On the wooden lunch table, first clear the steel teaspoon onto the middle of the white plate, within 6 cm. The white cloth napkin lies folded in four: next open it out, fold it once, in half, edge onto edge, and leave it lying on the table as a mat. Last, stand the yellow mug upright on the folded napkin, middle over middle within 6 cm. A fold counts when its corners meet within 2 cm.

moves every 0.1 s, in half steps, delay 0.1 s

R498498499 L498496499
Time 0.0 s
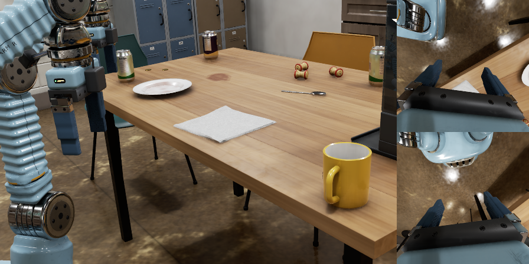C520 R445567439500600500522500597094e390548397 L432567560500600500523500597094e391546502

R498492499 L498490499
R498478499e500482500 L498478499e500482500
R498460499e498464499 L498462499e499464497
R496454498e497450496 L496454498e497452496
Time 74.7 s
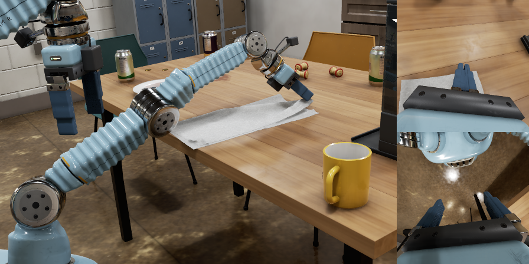C520 R445558439500600500522500597094e389539397 L571598575571570511516500401002e463583532

L494508495500500496500e483454473
L493508492e486466479
L494506495e492482489
Le497494496
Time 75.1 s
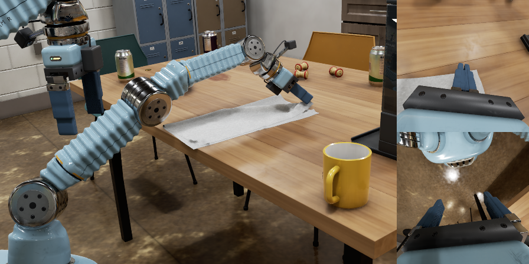C520 R445558439500600500522500597094e389539397 L570600574572568511515499401002e460577528

hold
L499494497
hold
hold
L499506497
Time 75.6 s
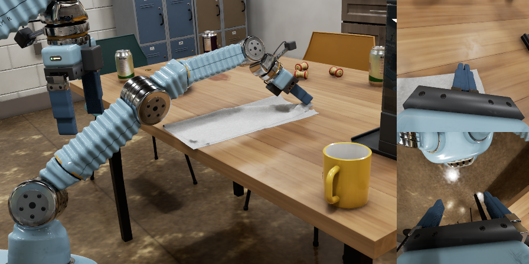C520 R445558439500600500522500597094e389539397 L570600574572568511516500401002e460576528

L501514494500500500512
L503512490
L504502488502500501525
L504498488
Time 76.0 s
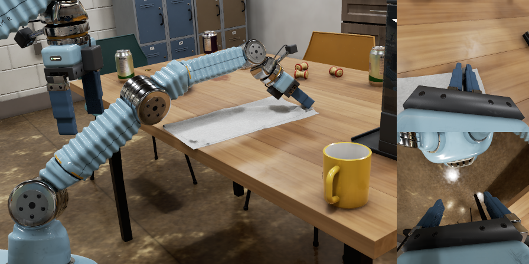C520 R445558439500600500522500597094e389539397 L571603573572568511516499401015e460575527

L504496488
L502496492
L498492495501500498516
L489480490
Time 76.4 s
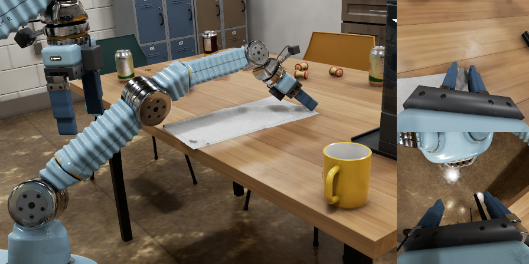C520 R445558439500600500522500597094e389539397 L572603571572569512516500401029e461576526

L481462484500500500528
L472446476
L468444474
L475458483
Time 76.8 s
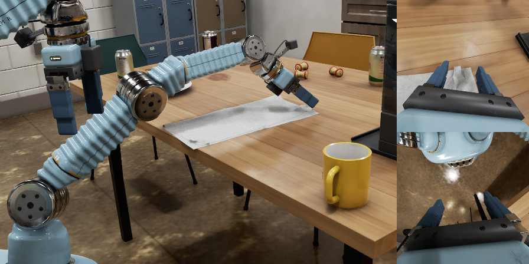C520 R445558439500600500522500597094e389539397 L569597569572568512516500401071e458571524

hold
hold
hold
hold
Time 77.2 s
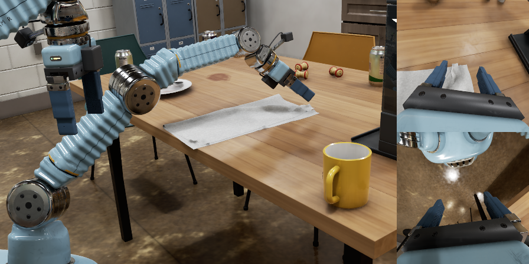C520 R445558439500600500522500597094e389539397 L566593567572569512516500401071e455567522

hold
hold
L506508519501486498473
L514520539500472500460
L519530546500466500462
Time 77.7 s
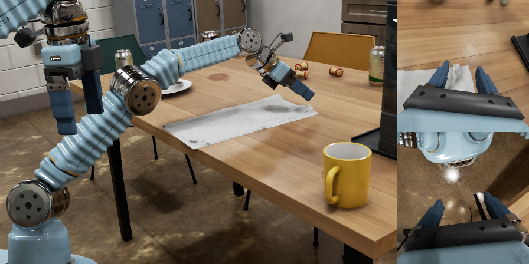C520 R445558439500600500522500597094e389539397 L567594569571568516521500402055e456567522

L515528540500470500500
L507524522501482498500
L500524509
L498522499
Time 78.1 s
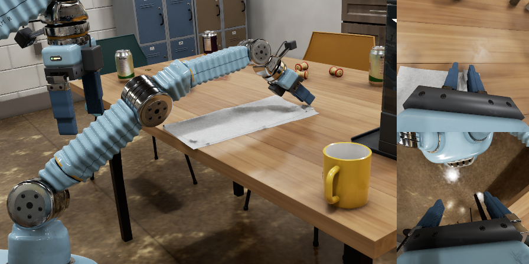C520 R445558439500600500522500597094e389539397 L570600576568568527537500407024e461575522

L499520497
L499512497500500500500
hold
hold
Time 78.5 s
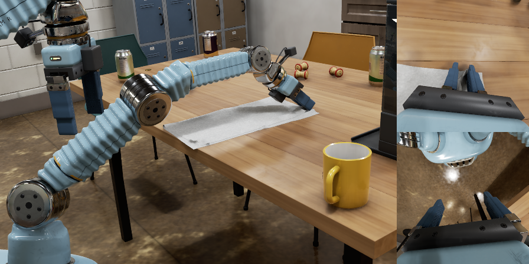C520 R445558439500600500522500597094e389539397 L570604576568568527537500407024e461573520

hold
L498500495500500500508
L500498491500500500517
L501498489
L503500490499500502509
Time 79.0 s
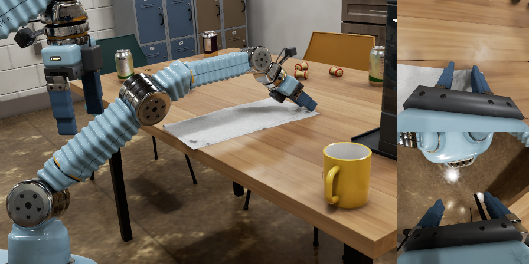C520 R445558439500600500522500597094e389539397 L570604575568568527537500407041e461573520

L502498488
L502498488500500500508
L503498486
L502498488
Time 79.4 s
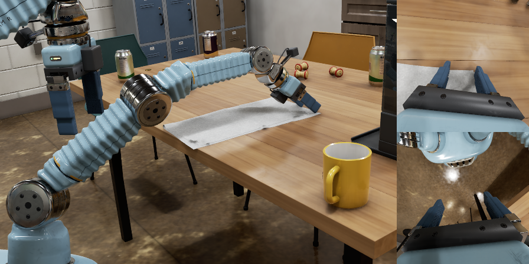C520 R445558439500600500522500597094e389539397 L571604573568568527537500407058e461573518

hold
hold
L496488498
L496476495500500500508
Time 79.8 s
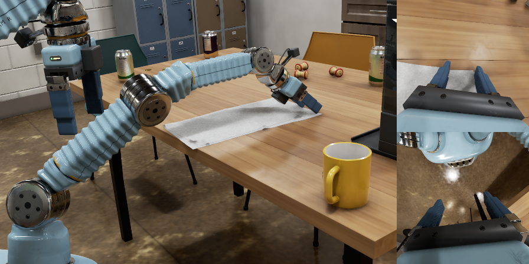C520 R445558439500600500522500597094e389539397 L571604572568568527537500407058e461573518

L489460492
L481450485500500500515
L473446482
L474450480
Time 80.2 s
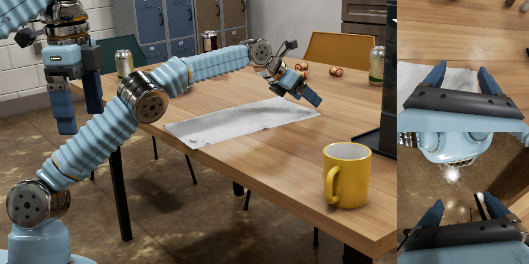C520 R445558439500600500522500597094e389539397 L569597570568568527537500407075e460571517

L482466486
L492482494
hold
hold
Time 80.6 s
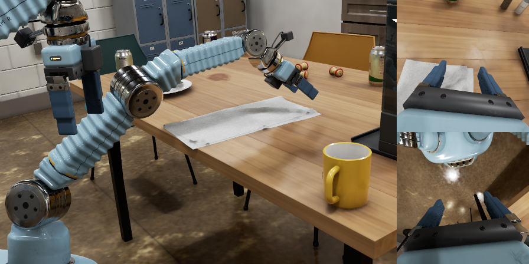C520 R445558439500600500522500597094e389539397 L567592568568568527538500407075e457567516

hold
L513516493500512500475
L528536490502524501461
L532548490502526501500
L525544491501522498500
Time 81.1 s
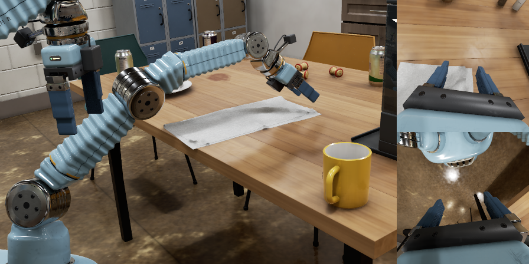C520 R445558439500600500522500597094e389539397 L570597567570569521528501404051e459571519

L514534491501514498500
L505526496
L499514497
L496502498500500500496
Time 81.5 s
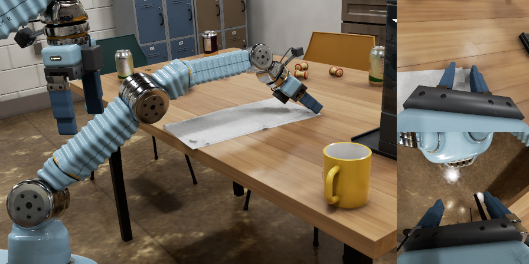C520 R445558439500600500522500597094e389539397 L573604566571568516521501402036e460572520

L497500496
L498500495499500502493
L499500493
L499500493500500500496
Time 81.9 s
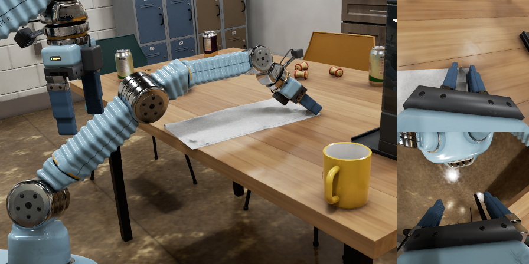C520 R445558439500600500522500597094e389539397 L573604566572568516520501402027e460572520

L499500493
L499500493500500500495
L500500491
hold
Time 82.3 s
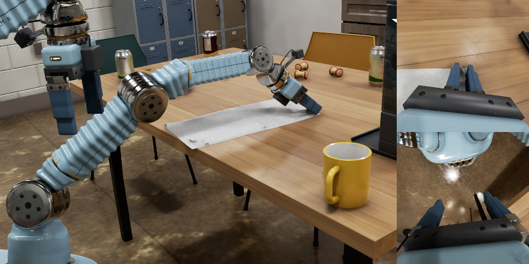C520 R445558439500600500522500597094e389539397 L573604565572568516520501402019e460571519

hold
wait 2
L499498497
L499490497
L497478496499500502524
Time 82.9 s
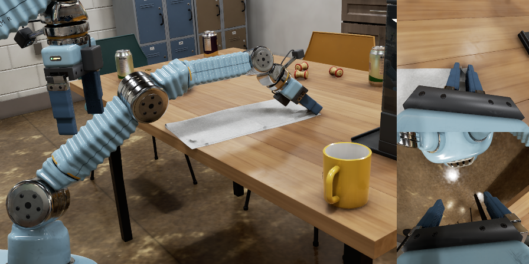C520 R445558439500600500522500597094e389539397 L573604564572568516520501402019e460571519

L488462501
L479452505500500500540
L470444509498500499540
L468448510500500500527
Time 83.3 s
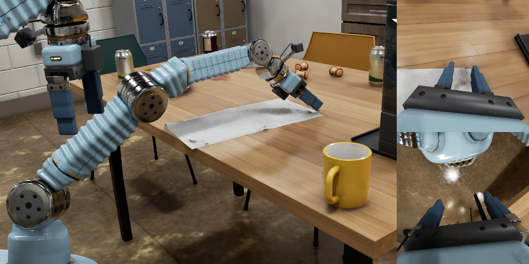C520 R445558439500600500522500597094e389539397 L571598565571568516520501402056e458570520

L476462508
hold
hold
hold
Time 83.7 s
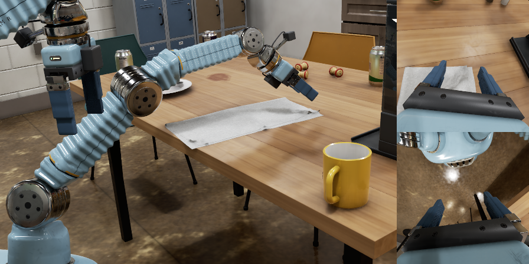C520 R445558439500600500522500597094e389539397 L568592566571568516520501402075e456568520

hold
L508518502500494500491
L520538506500488500487
L522548505500486500500
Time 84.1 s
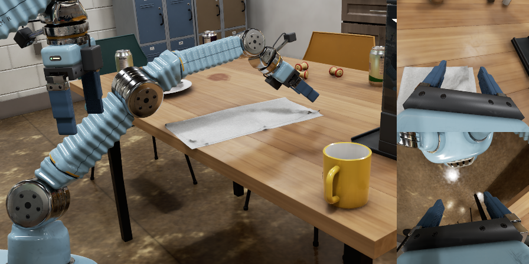C520 R445558439500600500522500597094e389539397 L569594566571569517523501403069e457568520

L516540504501488498500
L507532499
L501526498
L499514497
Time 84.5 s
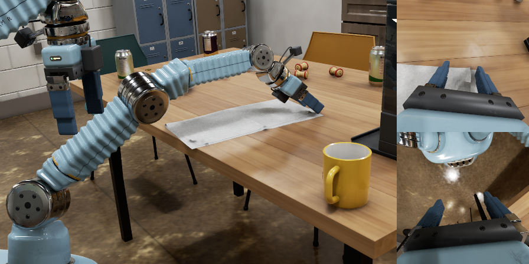C520 R445558439500600500522500597094e389539397 L572603567570568522529501404062e460571518

L496502498500500500495
L500500496
L501500494499500502492
L502500492
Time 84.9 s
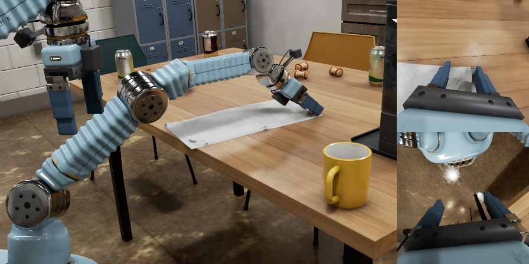C520 R445558439500600500522500597094e389539397 L572604567570568522529501404051e460571518

L499500493500500500495
L500500491
L500500491500500500495
L500500491
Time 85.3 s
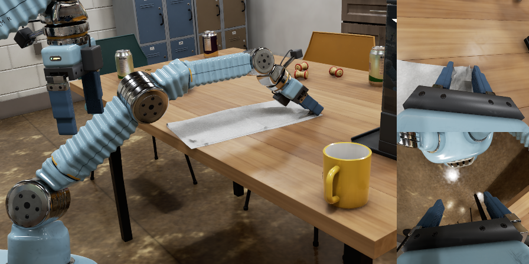C520 R445558439500600500522500597094e389539397 L573604566570568522529501404041e460571517

L500500491499500502494
L500500491
L500500491
hold
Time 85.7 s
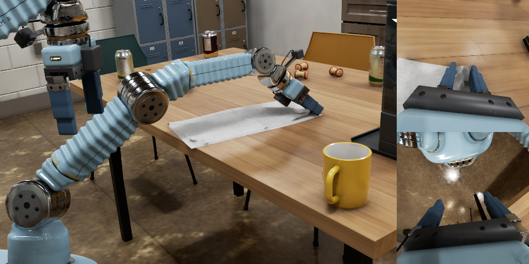C520 R445558439500600500522500597094e389539397 L573604565570568522530501404035e460571516

hold
hold
L504500502501502498500
L510500507502502496500
L513500514501500494500
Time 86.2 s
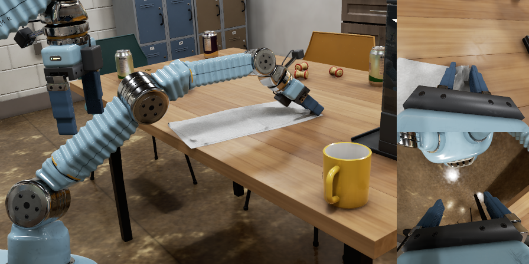C520 R445558439500600500522500597094e389539397 L573604564570568522529501404035e460571516

L514500516501500494500
L512500515501500494500
L511498513503500495500
L507488508
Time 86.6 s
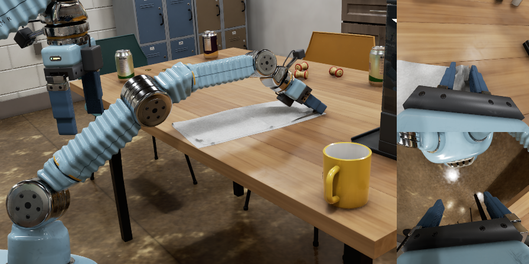C520 R445558439500600500522500597094e389539397 L576604567573564523529501404035e462574518

L501476503501500498513
L492462498
L484454496501500498537
L473446495
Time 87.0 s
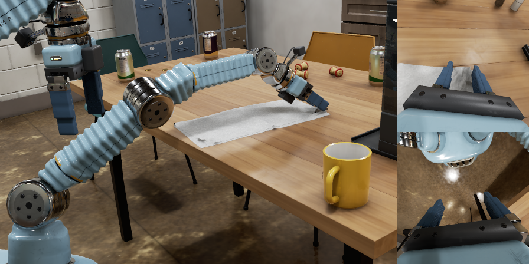C520 R445558439500600500522500597094e389539397 L577601568574563523529501404048e462575519

L467446494500500500500
L473462495
L488482496
hold
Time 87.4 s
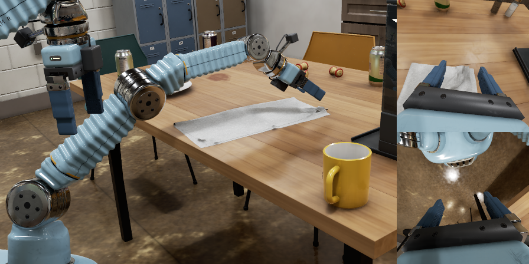C520 R445558439500600500522500597094e389539397 L572592567574563523529501404075e458569518

hold
hold
L509506491501498498480
L523518487501498498460
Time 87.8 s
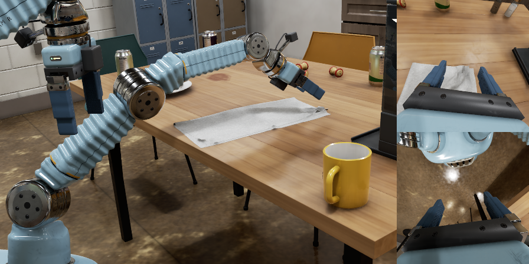C520 R445558439500600500522500597094e389539397 L572592568574563523529501404075e458569518

L532526483503498499466
L531524484503496499460
L530522482
L528520481501496498500
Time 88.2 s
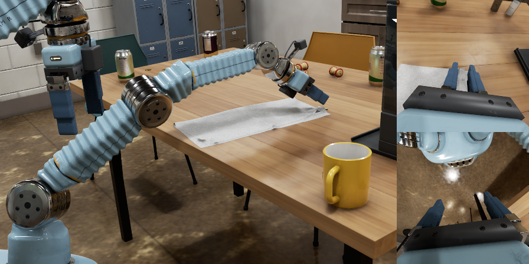C520 R445558439500600500522500597094e389539397 L579598564574562526532502405014e463575516

L517512489501498498500
L505504494
L498504499
L496512498
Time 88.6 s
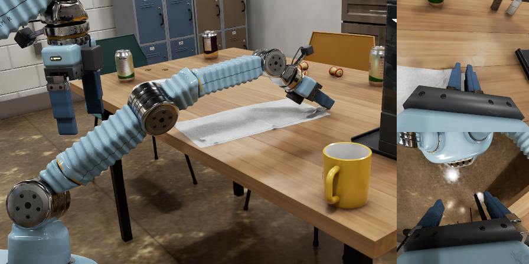C520 R445558439500600500522500597094e389539397 L581601563574562527533502405014e465577516

L498518499
L496516498
L498508499
hold
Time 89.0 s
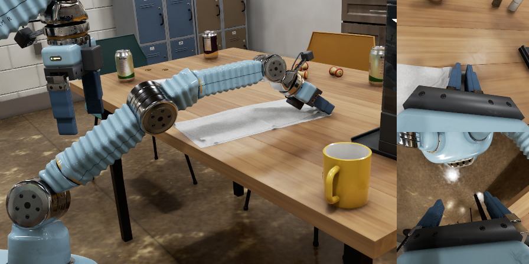C520 R445558439500600500522500597094e389539397 L581604563574561527533502405014e465577515

hold
hold
L498500499500500500493
L498500499500500500493
L498500499500500500494
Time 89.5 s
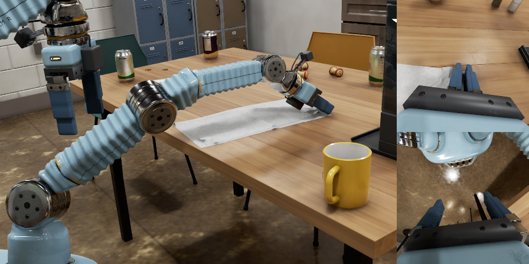C520 R445558439500600500522500597094e389539397 L581604563574561527533502405005e465576515

hold
L498502499499500502495
hold
hold
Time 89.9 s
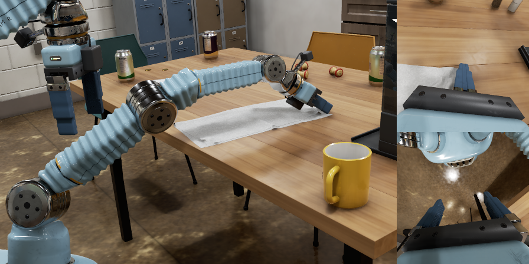C520 R445558439500600500522500597094e389539397 L581604563574561527533502405000e465576515

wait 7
L498496499
L498492499500500500524
hold
L496492498
L496492498
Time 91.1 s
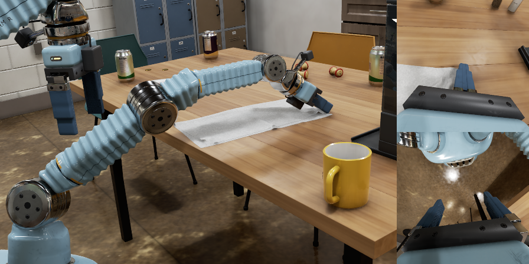C520 R445558439500600500522500597094e389539397 L581603563574561527533502405000e465577515

L498492499500500500533
L498484499
L496474500500500500524
L483460502
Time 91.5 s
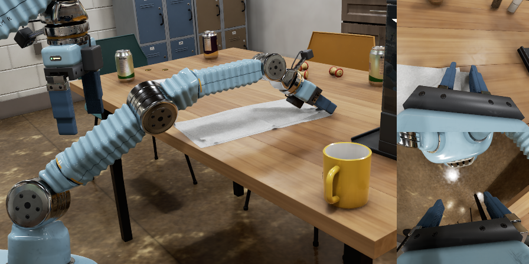C520 R445558439500600500522500597094e389539397 L581602563574562527533502405040e465577515

L470456509500500500528
L461452514
L460456515
L473470508
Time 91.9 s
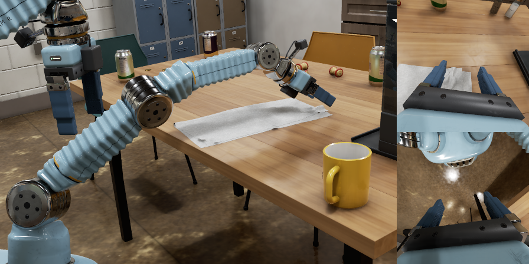C520 R445558439500600500522500597094e389539397 L577595564574561527533502405075e461572516

L486486502
hold
hold
hold
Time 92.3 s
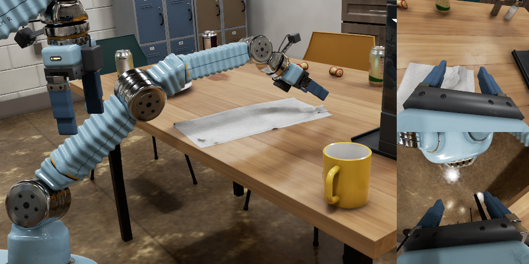C520 R445558439500600500522500597094e389539397 L573592566574562527532502405075e459569516

hold
L473492474509520518500
L445488449518540539500
L427482433522552550500
L425488432522554550500
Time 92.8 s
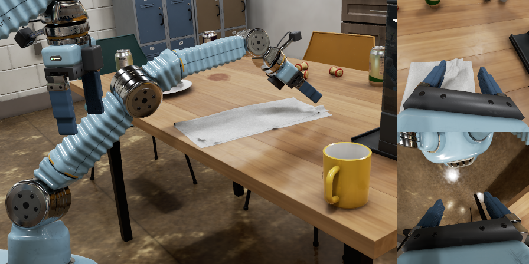C520 R445558439500600500522500597094e389539397 L567591560568571520515513402075e457567516

L424492433518558548500
L422494430513562545500
L421494432508564540500
L419496431506566539497
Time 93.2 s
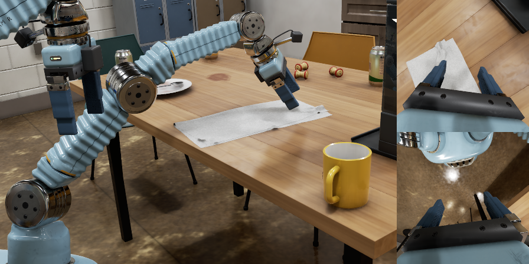C520 R445558439500600500522500597094e389539397 L553590547548587506472522407075e454564515

L419500431503566538500
L418502432498568535497
L415502433493570530500
L420504438492566528500
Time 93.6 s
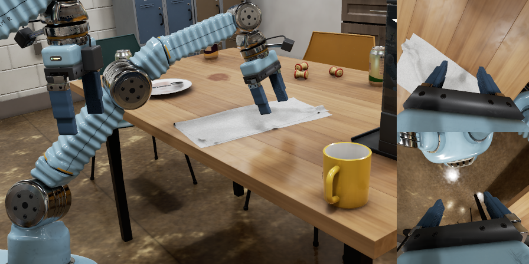C520 R445558439500600500522500597094e389539397 L536591533523597488425510434070e451561515

L445500458494544520500
hold
L493498496
hold
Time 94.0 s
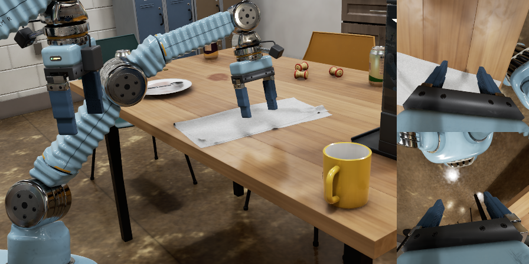C520 R445558439500600500522500597094e389539397 L529591528512598483414502450070e450560515

hold
hold
L514508516483496489485
L529518535465492477471
L538524552454490471500
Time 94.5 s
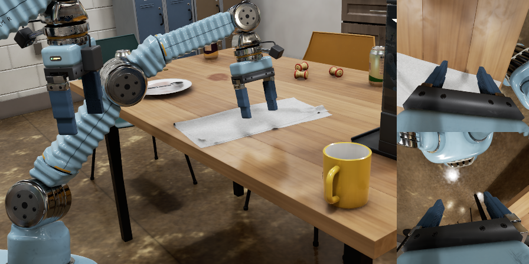C520 R445558438500600500522500597094e389539397 L530592528514597480414502449068e450560516

L540522553452490471473
L539522550453488469500
L536522548455488470500
L523520534470492480500
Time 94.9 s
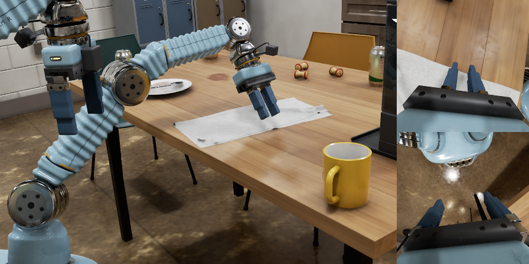C520 R445558439500600500522500597094e389539397 L538597538533582453418500443026e449564528

L511522517485496490500
L503522504
L498522499
L498514499
